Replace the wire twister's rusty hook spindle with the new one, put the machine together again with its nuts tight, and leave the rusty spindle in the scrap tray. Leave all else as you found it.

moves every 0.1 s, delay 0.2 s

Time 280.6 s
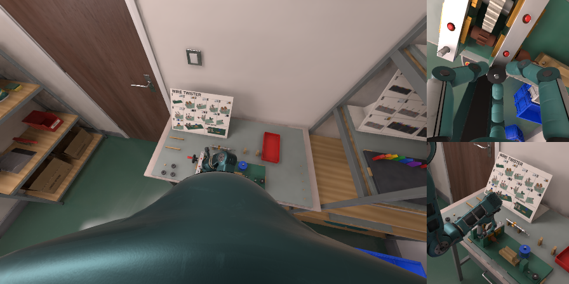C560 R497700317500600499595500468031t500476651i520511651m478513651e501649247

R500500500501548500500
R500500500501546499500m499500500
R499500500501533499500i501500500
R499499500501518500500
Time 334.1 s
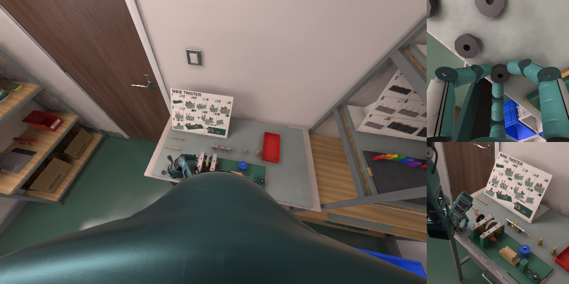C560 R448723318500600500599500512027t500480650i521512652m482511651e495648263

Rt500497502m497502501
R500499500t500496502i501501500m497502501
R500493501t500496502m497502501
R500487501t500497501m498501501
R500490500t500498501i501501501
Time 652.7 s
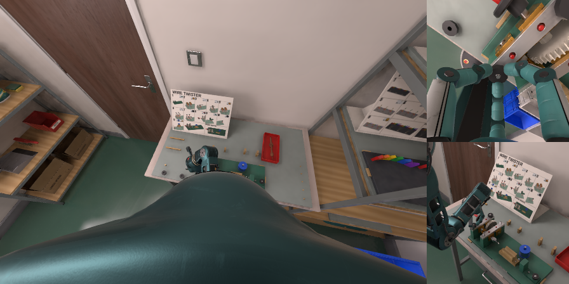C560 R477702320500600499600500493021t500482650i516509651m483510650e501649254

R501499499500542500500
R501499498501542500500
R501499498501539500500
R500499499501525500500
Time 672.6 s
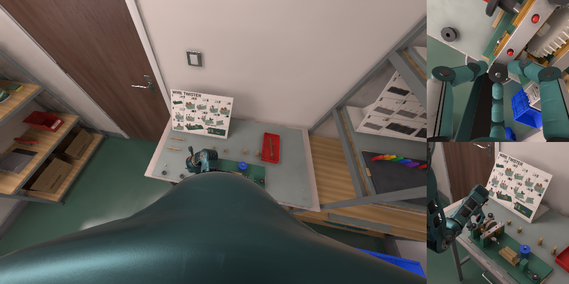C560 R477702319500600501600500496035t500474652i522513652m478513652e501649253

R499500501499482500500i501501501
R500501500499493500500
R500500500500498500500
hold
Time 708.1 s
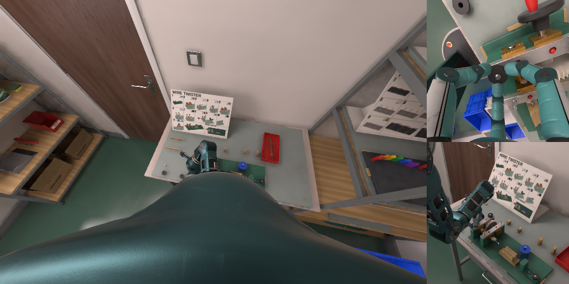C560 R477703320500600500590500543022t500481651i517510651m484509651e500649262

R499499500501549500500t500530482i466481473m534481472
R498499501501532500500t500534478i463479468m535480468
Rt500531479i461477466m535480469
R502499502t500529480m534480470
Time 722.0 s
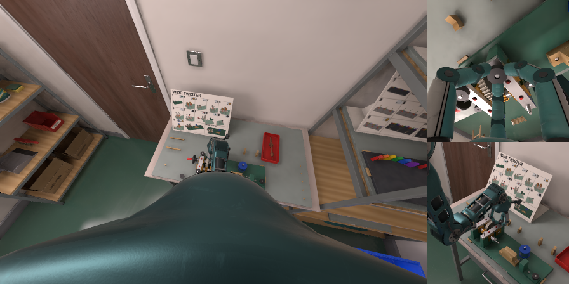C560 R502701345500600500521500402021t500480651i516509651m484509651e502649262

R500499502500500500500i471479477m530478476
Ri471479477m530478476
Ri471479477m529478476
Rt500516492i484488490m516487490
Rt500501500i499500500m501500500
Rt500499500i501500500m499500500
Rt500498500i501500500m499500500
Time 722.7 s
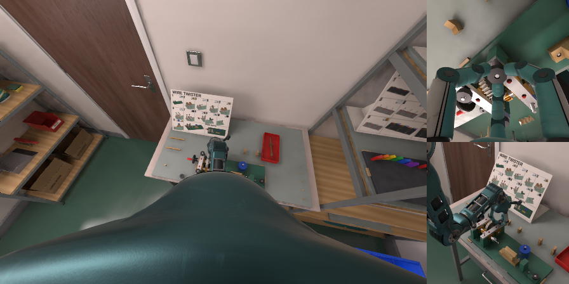C560 R502701345500600501517501402021t500480651i516509651m484509651e502649262

Rt500498499i501500499m499500499
Rt500498499i501501499m499501499
Rt500498500i502501499m499501499
hold
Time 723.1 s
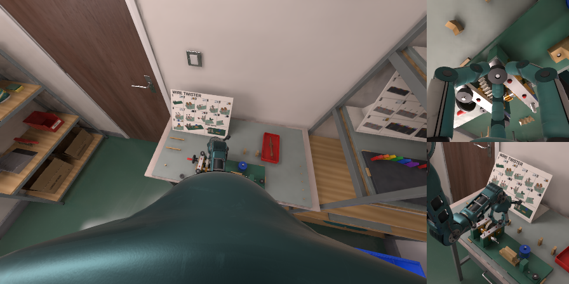C560 R502701345500600501517501401027t500478651i519511652m481511652e502649262

R500501499499490500500
R500501499499472500500
R501500499500460500500t500499500i501501500m499501500
R501500500500456500500t500498501i502501501m498501501
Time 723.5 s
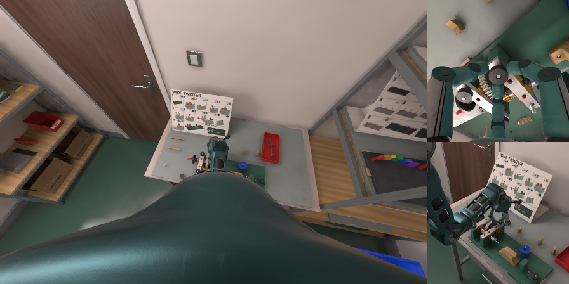C560 R502701345500600500523500403031t500476651i521512651m480512651e502649262

R500501500500455500500m498501501
R500500501500455500500t500498501i502501501m498501501
R500500501500455500500
R500500501500455500500
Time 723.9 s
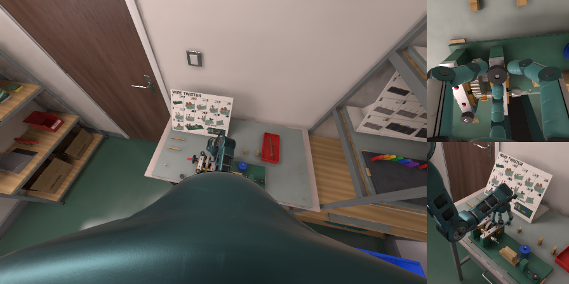C560 R501702345500600500576500435034t500474652i522513652m478513652e504647268

R500500500499456500500
R500500500499456500500
R501499500499463500500
R500499501500476500500
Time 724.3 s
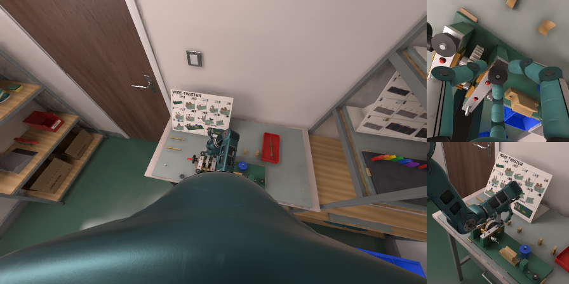C560 R501702345500600500600500497036t500473652i523513652m477513652e507644279

R500499501500488500500
R500499500
hold
hold
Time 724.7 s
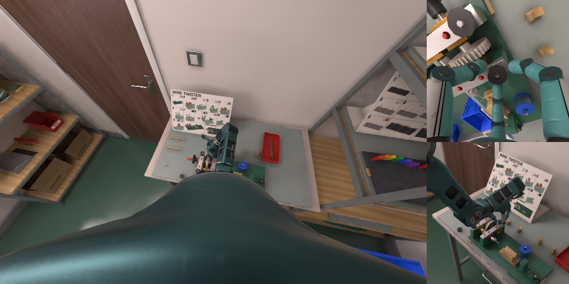C560 R501701345500600501593500536036t500473652i523513652m477513652e507641286

R500500500500500500500t500505500i497498500m504498500
hold
Rt500505500i497498500m504498500
Rt500504500i497498500m504498500
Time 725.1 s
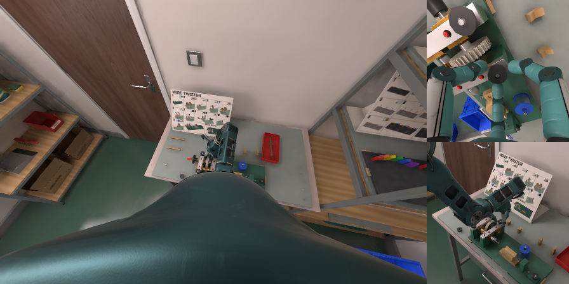C560 R501701345500600500593500536033t500476653i522513652m479512652e507641286

Rt500501500i497498500
Ri499499501m501500500
Rt500513494i486492493m515491492
Rt500524487i473485482m528484481
R501501500500511500500t500528484i469482477m532482476
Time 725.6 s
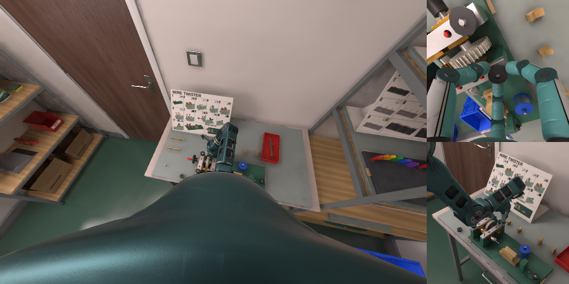C560 R501701345500600500593500536026t500478653i519511653m482511653e507641286

R501500500500530500500t500525486i472484480m530483478
R501499500500543500500
R501499500500547500500i472484480m531482478
R501499499500548500500
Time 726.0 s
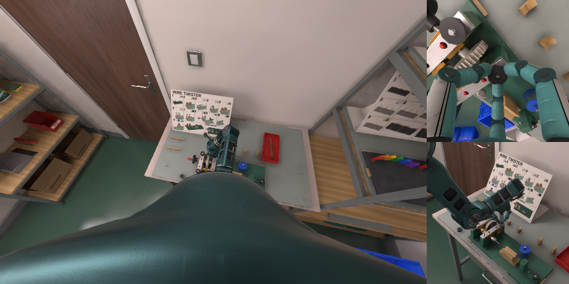C560 R502701345500600500600500508022t500481651i517510651m483510652e508643283

R501499499501549500500
R501500499501549500500
R501499499501548500500
R500499499500548499500
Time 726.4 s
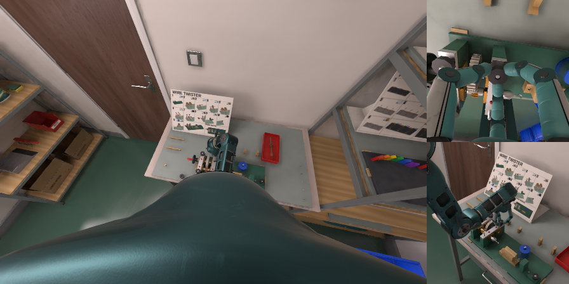C560 R502701345500600499581500441022t500481651i516509651m483510652e505647271

R500499499500548499500
R500499499501538500500t500513494i485491492m517490491
R500499499501519500500t500499500i499500500m501500500
Ri501500500m499500500
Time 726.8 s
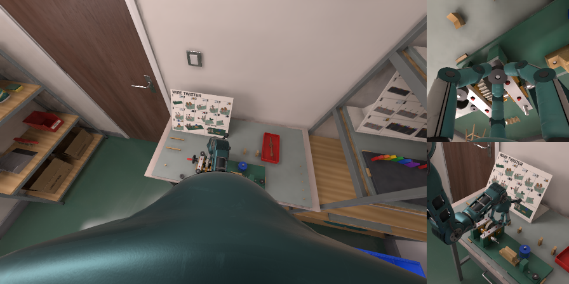C560 R502701345500600499524499403022t500481651i517510651m483510652e502648263

Rt500499500i501501500m499501500
R500500500t500499499i501501499m499501499
Rt500498499i502501499m498501499
Rt500496499i503502499m497502499
Rt500497500i502501500m498501500
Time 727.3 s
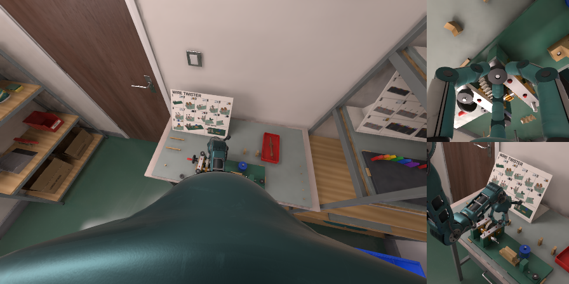C560 R502701345500600500515500401028t500478652i519511651m480511652e502649262

Rt500498501i502501501m498501501
Rt500498501i502501501m498501501
R500500500500490500500i502501501
R500500500500472500500
R500500500500459500500
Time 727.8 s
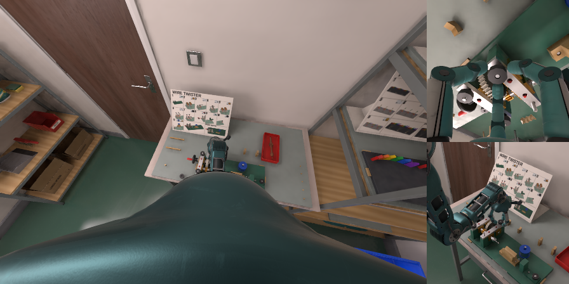C560 R502701345500600500515500401035t500474652i522513652m478513652e502649262

R500500501500455500500
R501500501500454500500
R501500501500455501500
R500500501500455501500
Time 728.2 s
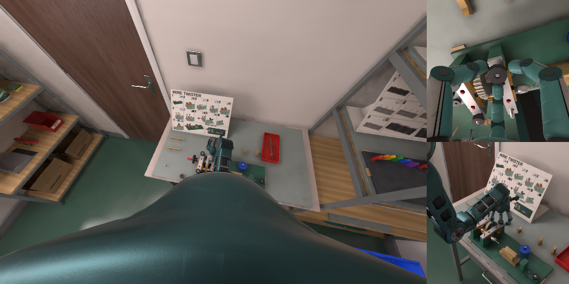C560 R501701345501600500563499422037t500473652i523513652m477513652e504648266

R500500501500454500500
R500500501500454500500
R500500501500455500500
R500500500500463500500
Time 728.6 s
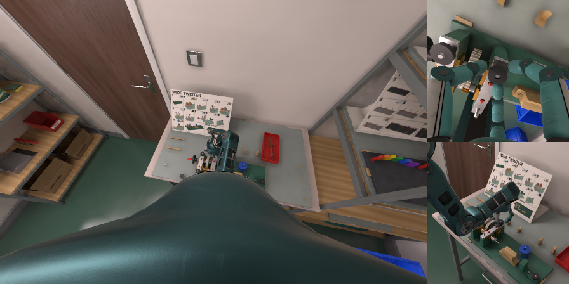C560 R501701345500600500598500480037t500473652i523513652m477513652e506645276

R500499500499476500500
R500499500499488500500
hold
hold
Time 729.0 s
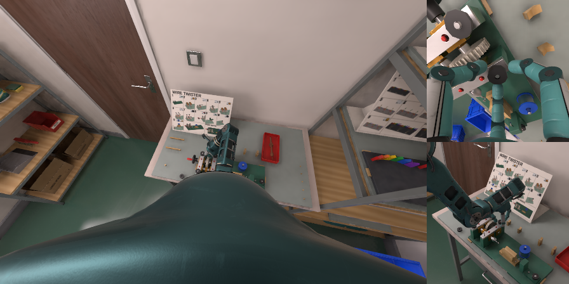C560 R501701345500600500595500533037t500473652i523513652m477513652e507641285

R501500500500500500500
Rt500504500i497498500m504498500
hold
Rt500504500i497498500m504498500
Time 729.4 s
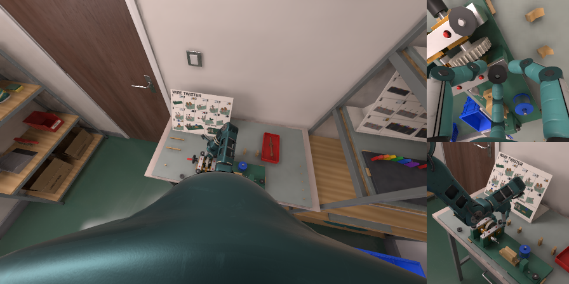C560 R502701345500600500593500536037t500473652i523513652m477513652e508641287

Ri497498500m504498500
Rt500499500i497498500m504498500
Rt500501500i499499500m501500500
Rt500511496i488493494m513492493
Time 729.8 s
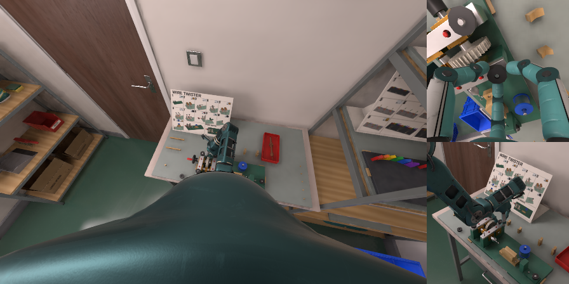C560 R502701345500600500593500536029t500477652i520511652m481511653e508641286

Rt500519492i480488488m522487487
R500500500500511500500t500519491i479488487m523487485
R500500500500530500500t500521489i476486484m525485483
R500499500500543500500t500523487i474485481m528484480
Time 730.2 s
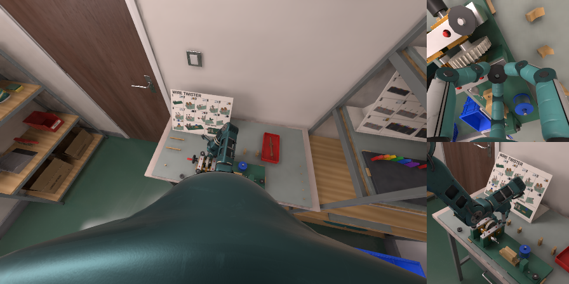C560 R502701345500600500594500534023t500479652i517510651m483510652e508641286

R501499500500547500500t500522488i474485482m527484481
R501500501500547500500t500525486i470483478m531482477
R500499501501548499500t500529483i467481474m535480472
R500499501501548499500t500532480i464479469m538478467
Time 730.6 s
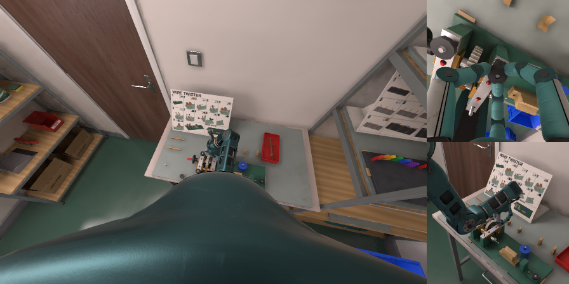C560 R502702345500600499596500473022t500479651i516509651m484509651e507645277

R501499501501548500500
R501499501501547500500t500530480m537479468
R501499501500547499500t500530481i464480470
R501499501501537500500
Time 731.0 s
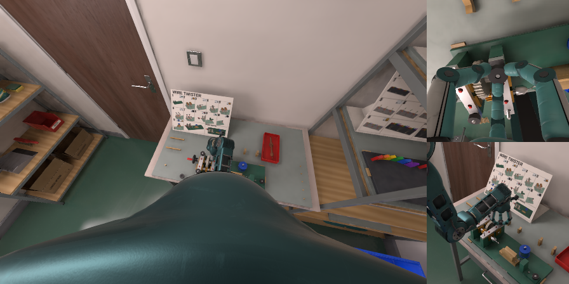C560 R502702345500600499555500416021t500480651i516510651m484509651e504648266

R501499501501518500500t500530481i463479469
Ri463479468m538479467
hold
hold
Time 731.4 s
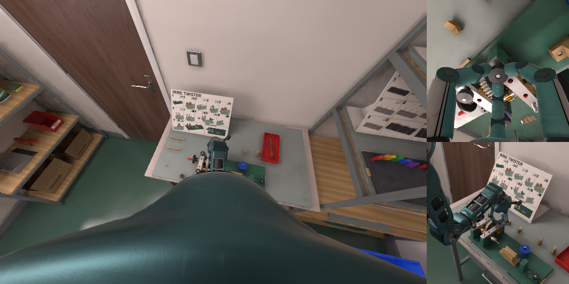C560 R502702345500600500515500401021t500481651i517510651m484509651e502649262

Rt500516492i479488487m522488487
Rt500499500i499500500m501500500
Ri501500500m499500500
Rt500499500m499500500
Rt500499499i501501499m500500499
R501501500500500500500t500498500i502501500m500500499
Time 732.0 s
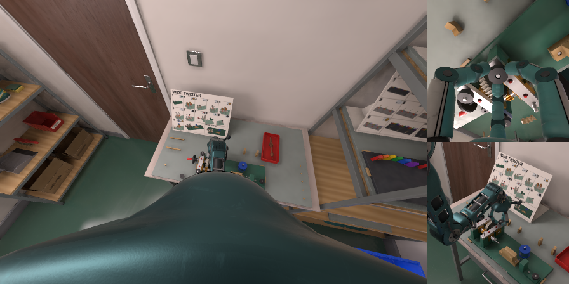C560 R502701346500600500515500401026t500479651i518511651m481511652e502649262

Rt500498500i502501500m500500499
R500500499t500499500
R500500499499490500500
R500501499499472500500m501499499
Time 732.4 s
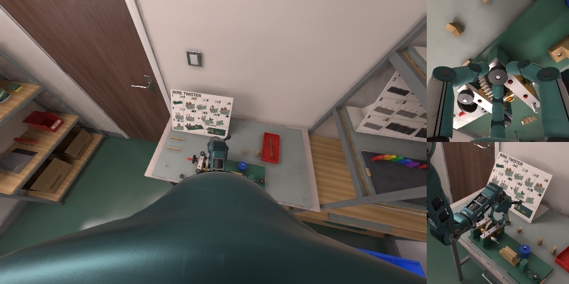C560 R502701346500600501515501401030t500477651i520512651m480512652e502649262

R500500500500459500500
R500500501500454500500
R500500500500454500500
R501500501500455501500t500499501i501501501m498501501
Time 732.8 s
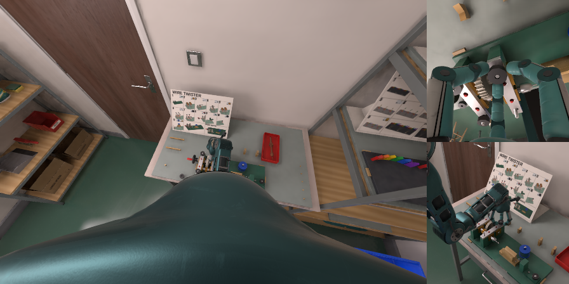C560 R502701345500600500556500417030t500477651i520512651m480511651e503648264

R500500501500455501500m497502501
R500499500500455500500
R500499500500454500500t500499500
R501500500499454500500t500498500i501501500
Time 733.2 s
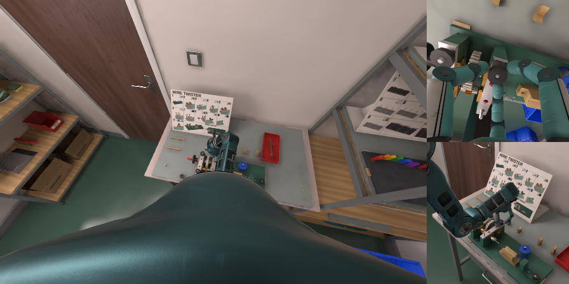C560 R502701345500600500596500471032t500476652i521512652m479512652e506646274

R500500500499463500500m499501500
R500500500500476500500i502501500
R500500500500488500500
hold
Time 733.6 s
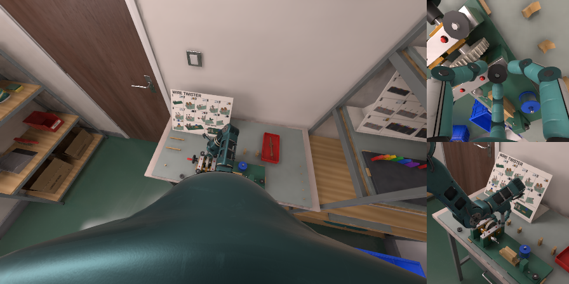C560 R502701345500600500596500530035t500474652i522513652m477513652e507642284

R500500500
Rt500499500
Rt500503500i496498500m504498500
hold
hold
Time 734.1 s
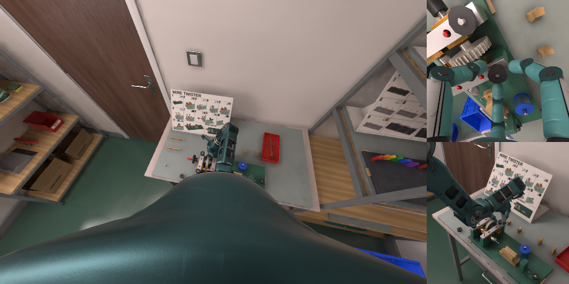C560 R502701345500600500593500536037t500473652i523513652m477513652e507641286

Rt500503500i496498500m504498500
Rt500503500i496498500m504498500
hold
R500500500500510500500t500504498i494496497m507496497
